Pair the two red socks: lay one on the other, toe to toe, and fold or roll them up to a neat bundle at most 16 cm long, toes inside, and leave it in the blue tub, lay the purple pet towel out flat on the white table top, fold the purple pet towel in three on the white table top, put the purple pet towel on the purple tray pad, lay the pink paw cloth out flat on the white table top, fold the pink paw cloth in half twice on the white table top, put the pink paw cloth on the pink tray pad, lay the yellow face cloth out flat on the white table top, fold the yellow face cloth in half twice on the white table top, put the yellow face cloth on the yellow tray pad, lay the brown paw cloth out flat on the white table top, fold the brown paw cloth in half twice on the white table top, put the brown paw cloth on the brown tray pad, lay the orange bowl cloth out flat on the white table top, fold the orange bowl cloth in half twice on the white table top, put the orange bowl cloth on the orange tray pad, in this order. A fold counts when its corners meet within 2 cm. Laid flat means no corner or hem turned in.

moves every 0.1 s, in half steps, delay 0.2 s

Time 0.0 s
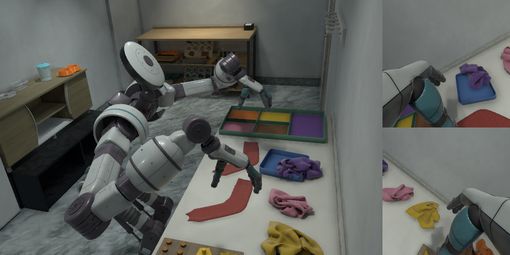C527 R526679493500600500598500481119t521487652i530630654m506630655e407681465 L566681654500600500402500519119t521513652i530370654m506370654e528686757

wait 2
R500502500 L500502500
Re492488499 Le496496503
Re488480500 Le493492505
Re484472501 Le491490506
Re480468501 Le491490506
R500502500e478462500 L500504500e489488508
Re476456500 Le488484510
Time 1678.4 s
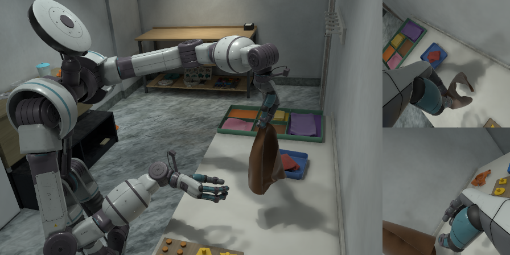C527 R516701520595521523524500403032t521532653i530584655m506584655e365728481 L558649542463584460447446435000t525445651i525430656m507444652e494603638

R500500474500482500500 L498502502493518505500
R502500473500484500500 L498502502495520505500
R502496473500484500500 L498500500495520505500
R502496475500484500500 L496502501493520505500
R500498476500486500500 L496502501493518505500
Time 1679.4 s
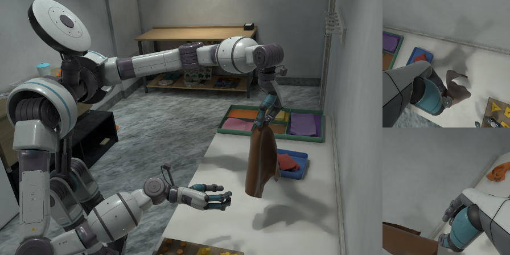C527 R517700509586520546547500412032t521532653i530584655m506584655e359712456 L556648543446577466435436459000t525445651i525430656m507444652e495606639

hold
hold
hold
hold
hold
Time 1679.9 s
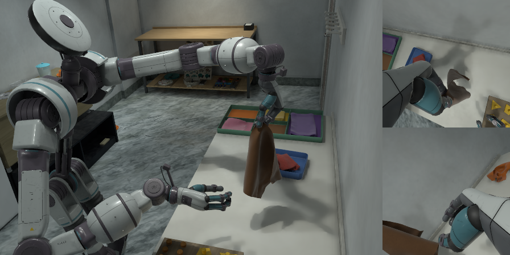C527 R517700509586520547548500412032t521532653i530584655m506584655e359711454 L555648543445577467435436460000t525445651i525430656m507444652e495606639

hold
hold
hold
hold
hold
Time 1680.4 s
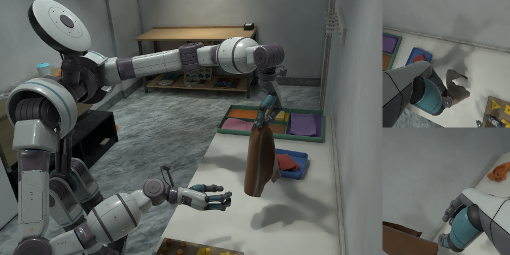C527 R517700509586520547548500412032t521532653i530584655m506584655e359711454 L555648543445577467435436460000t525445651i525430656m507444652e495606639

hold
hold
hold
hold
hold
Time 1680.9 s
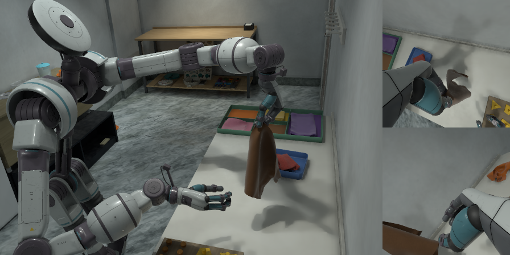C527 R517700509586520547548500412032t521532653i530584655m506584655e359711454 L555648543445577467435436460000t525445651i525430656m507444652e495606639

hold
hold
hold
hold
hold
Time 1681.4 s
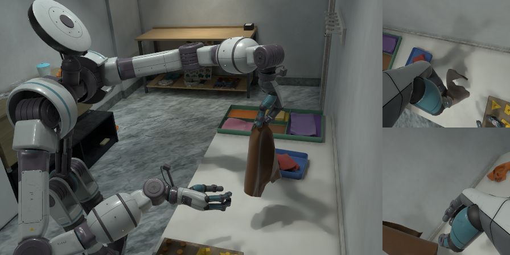C527 R517700509586520547548500412032t521532653i530584655m506584655e359711454 L555648543445577467435436460000t525445651i525430656m507444652e495606639

hold
hold
hold
hold
hold
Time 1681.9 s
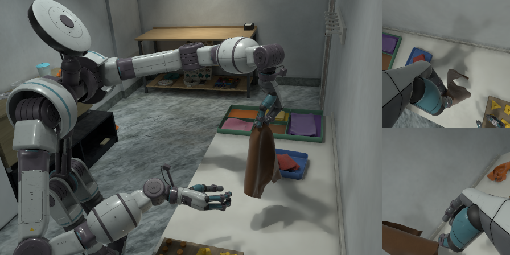C527 R517700509586520547548500412032t521532653i530584655m506584655e359711454 L555648543445577467435436460000t525445651i525430656m507444652e495606639

hold
hold
hold
hold
R515500491500494500500
R531498482500488500500
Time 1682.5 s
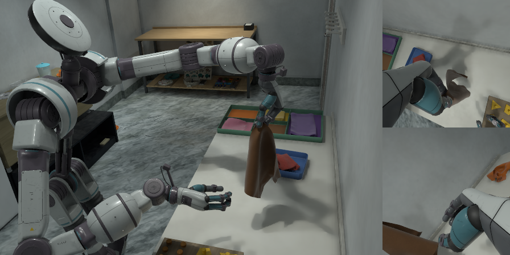C527 R517700509586520547548500412032t521532653i530584655m506584655e359711454 L555648543445577467435436460000t525445651i525430656m507444652e495606639

R549496475502480500500e536452451
R560496473502476500500e551426430
R568494470502472498500e567400417 L502500500
R568492470502470498500e570390421
R566496470502470500500t500501500i500499500m500499500e569402439
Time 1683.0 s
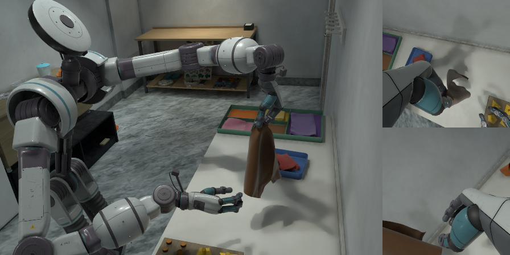C527 R529699505577518562563500422032t521532653i530584655m506584655e370696441 L556648543445577467434436460000t525445651i525430656m507444652e495606639

R565496475502470500500
R561498479500470500500
R558498482500470500500
R557498492500472500500
R558500506502474500500
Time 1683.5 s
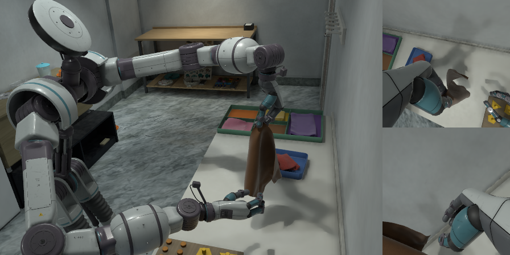C527 R545698500557516580581501442030t521533653i530583655m506583655e387679432 L556648543445577467434436460000t525445651i525430656m507444652e495606639

R557498525502476500500e571490522
R555498539500476498500t500501500i500499500m500499500
R551502550500478500500e568516543
R548500553500480500500
R538500546500484500500e550524544
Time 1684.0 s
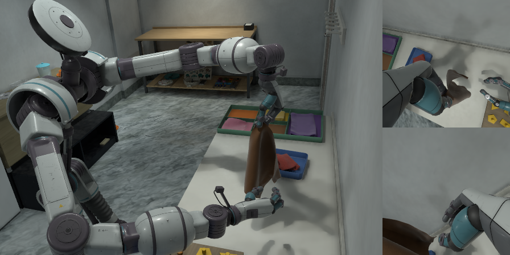C527 R559698508538514592592500462029t521533653i530582655m506582655e405678440 L556648543445577467434436460000t525445651i525430656m507444652e495606639

R526500536500488498500
R514504520500494500500
hold
R500498498
hold
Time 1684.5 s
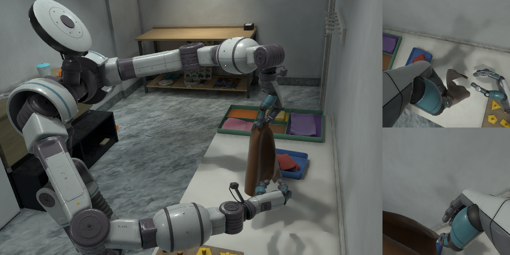C527 R565698516529514595596500471029t521533653i530582655m506582655e413682447 L556648543445577467434436460000t525445651i525430656m507444652e495606639

hold
hold
hold
hold
hold
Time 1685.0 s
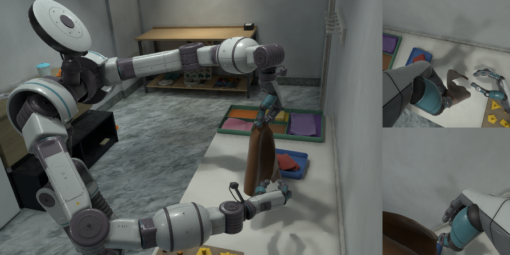C527 R564698516529514595596500471029t521533653i530582655m506582655e413682447 L556648543445577467435436460000t525445651i525430656m507444652e495606639

hold
hold
hold
hold
hold
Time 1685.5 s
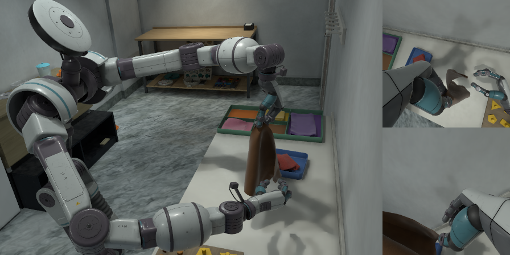C527 R564698516529514595596500471029t521533653i530582655m506582655e413682447 L556648543445577467435436460000t525445651i525430656m507444652e495606639

hold
hold
hold
hold
hold
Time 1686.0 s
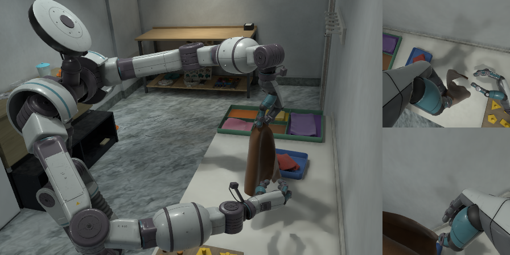C527 R564698516529514595596500471029t521533653i530582655m506582655e413682447 L556648543445577467435436460000t525445651i525430656m507444652e495606639

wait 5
R500500502
R503500506e499510508
R504502510
R505504515
R507502519
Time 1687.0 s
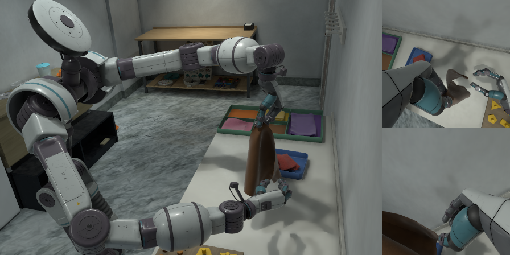C527 R565698517529514595596500471029t521533653i530582655m506582655e413683448 L556648543445577467434436460000t525445651i525430656m507444652e495606639

R508502523
R508504523
R508504523
R510502523
R510502525
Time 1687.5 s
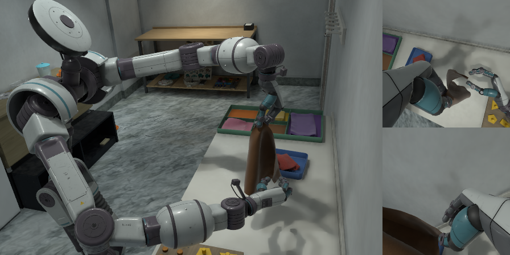C527 R567699522529514595596500471029t521533653i530582655m506582655e416684451 L556648543445577467435436460000t525445651i525430656m507444652e495606639

R508504525
R508504523
R507504519
R505502517
R504502513
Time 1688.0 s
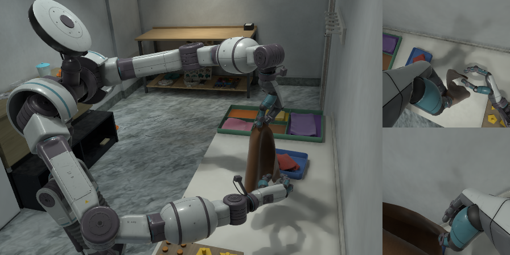C527 R569700528529514595596500471029t521533653i530582655m506582655e419685453 L556648543445577467435436460000t525445651i525430656m507444652e495606639

hold
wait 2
Rt500502500i500498500m500498500
Rm500499500
Rt501511498i500493499m500496499
Rt500502500i500499500m500499500
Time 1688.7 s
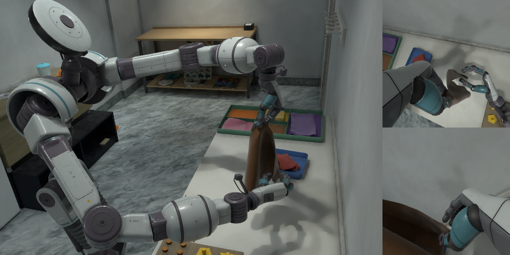C527 R570700530529514595596500471027t521534653i530581655m506581655e420685455 L556648543445577467434436460000t525445651i525430656m507444652e495606639

Rt500506498i500496499m500497499
Rt499497501i500501501m500500501
Rt499500500i500499500m500499500
Rt501510498i500494498m500497499
Rt500499501i500499500m500498500
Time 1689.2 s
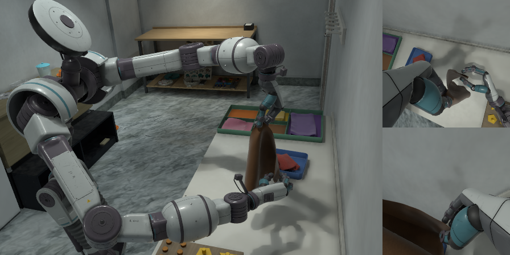C527 R570700530529514595596500471018t522540652i530578654m506579654e420685455 L556648543445577467435436460000t525445651i525430656m507444652e495606639

Rt500502500i500498500m500499500
Rt501507498i500494499m500497499
Rt500500501i500500501m500498500
Rt500502500i500499500m500499500
Rt500508497i500496498m500497499
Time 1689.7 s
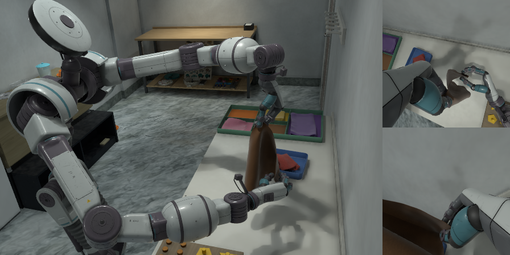C527 R570700530529514595596500471007t522546652i530571653m506576654e420685455 L556648543445577467435436460000t525445651i525430656m507444652e495606639

Rt500499500i500499500m500499500
Ri500502501m500501501
Rt500505499i500497500m500499500
Rt502520493i500488495m500494497
Rt503527489i499482493m500491496
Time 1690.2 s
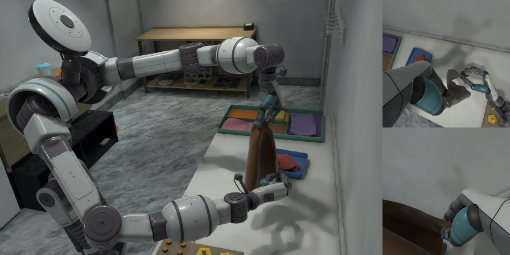C527 R570700530529514595596500471008t522545652i530572654m506575654e420685455 L556648543445577467435436460000t525445651i525430656m507444652e495606639

Rt499492502i500504501m500501501
Ri500505502m500501503
Rm500500503
Rm500497501
Rm500495500
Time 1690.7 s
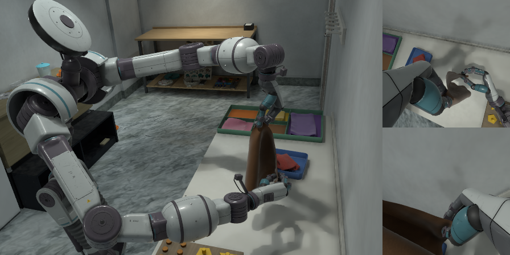C527 R570700530529514595596500471005t521546652i530572654m506571654e420685455 L556648543445577467435436460000t525445651i525430656m507444652e495606639

Rm500495500
Rt500499501m500495500
Rm500495500
Rt501505499i500496499m500498499
Rt502518494i500487496m500495497
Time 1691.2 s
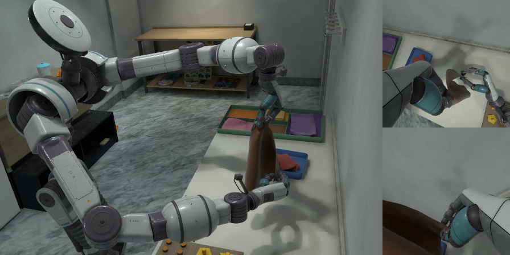C527 R570700530529514595596500471006t521543653i530573655m506564655e420685455 L556648543445577467435436460000t525445651i525430656m507444652e495606639

Rt504529489i499480493m500492495
Rt503527489i499482493m501491496
Rm501492496
Rt503525489
Ri500483493m500492496
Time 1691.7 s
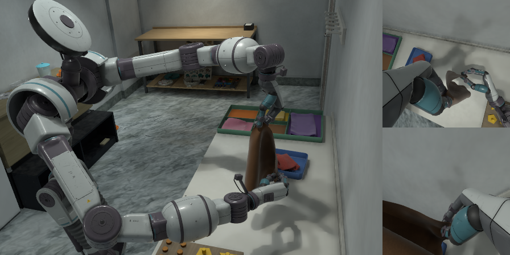C527 R570700530529514595596500471000t522551651i529567653m506560653e420685455 L556648543445577467435436460000t525445651i525430656m507444652e495606639

hold
Rt503525489
Rt503526489
hold
Ri498482492m502493496
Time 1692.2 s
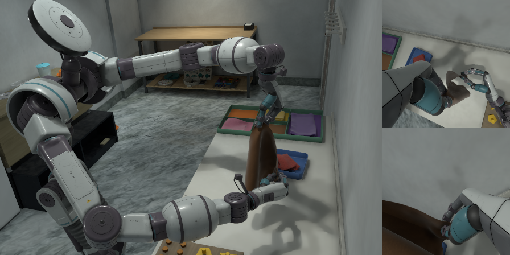C527 R570700530529514595596500471000t523551651i531567654m505558652e420685455 L556648543445577467435436460000t525445651i525430656m507444652e495606639

hold
hold
Rm500492496
hold
hold
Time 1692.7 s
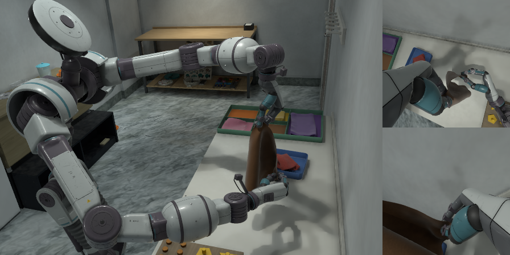C527 R570700530529514595596500471000t523552652i531567654m507559653e420685455 L556648543445577467435436460000t525445651i525430656m507444652e495606639

hold
hold
hold
hold
hold
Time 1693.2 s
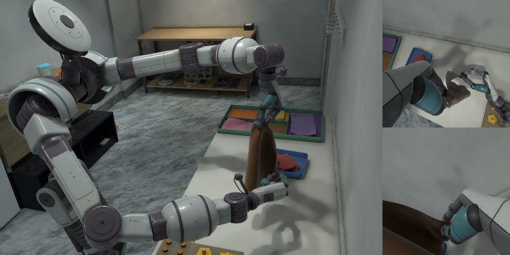C527 R570700530529514595596500471000t523552652i531567654m505558653e420685455 L556648543445577467435436460000t525445651i525430656m507444652e495606639

hold
hold
hold
hold
hold
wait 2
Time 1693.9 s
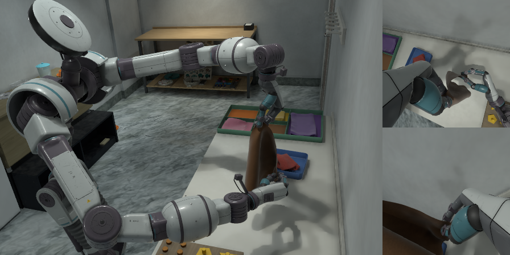C527 R570700530529514595596500471000t523552652i531567654m505558653e420685455 L556648543445577467435436460000t525445651i525430656m507444652e495606639

hold
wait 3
Re497512507
Re493524515
Re492532522
Re490534526
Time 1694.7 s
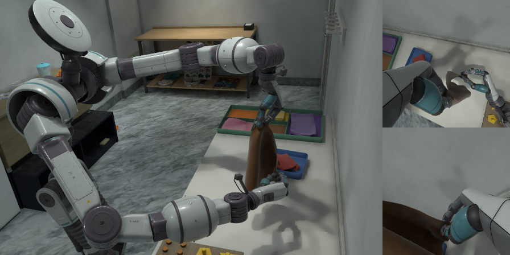C527 R570700530529514595596500471000t523552652i531567654m505558653e419687456 L556648543445577467435436460000t525445651i525430656m507444652e495606639

Re491538530
Re490540534
Re490542538
R500498502e491544542
Re494546548
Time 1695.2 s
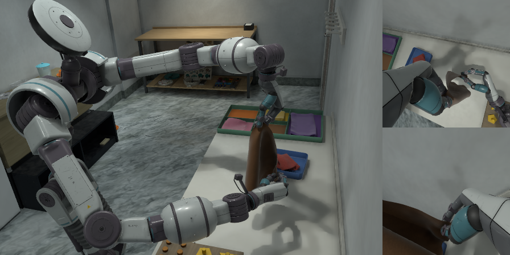C527 R570700530529514595596500471000t523552652i531567654m505558653e417697464 L556648543445577467435436460000t525445651i525430656m507444652e495606639

Re495544552
Re496542558
R500500500498500498500e497534551 L500500502500502498500
R498502498494500499500e498520527 L501504506499504494500
R497496496490502500500 L502504510500508490500
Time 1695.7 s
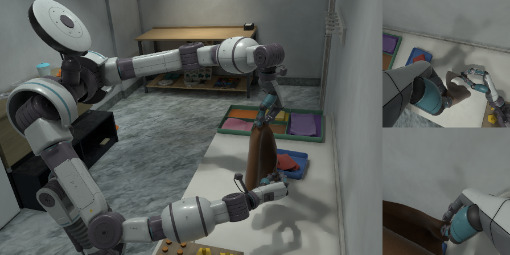C527 R569700530529515595596500471000t523552652i531567654m505558653e416708477 L556648543445577467434436461000t525445651i525430656m507444652e495606639

R497494496486502498500 L504502511500510488500
R497492494484500499500 L504502513500510488500
R495494495484500499500 L505506515500512488500
R495492495482500499500 L505508517500512486500e496496533
R495494495480500499500 L505508519499514484500
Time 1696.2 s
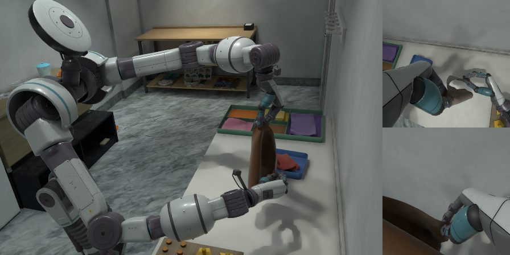C527 R569700529530525592595496471000t523552652i531567654m505557653e415707475 L557649546450582471426442466000t525445651i525430656m507444652e495606644

R495488493478500500500 L506506521499514482500
R493492493478502500500t503526488 L506510523499514482500
R493488493477502498500 L506510521499514482500
R493486493475500498500 L508510523501516482500
R490486492476500500500 L508514525501516480500
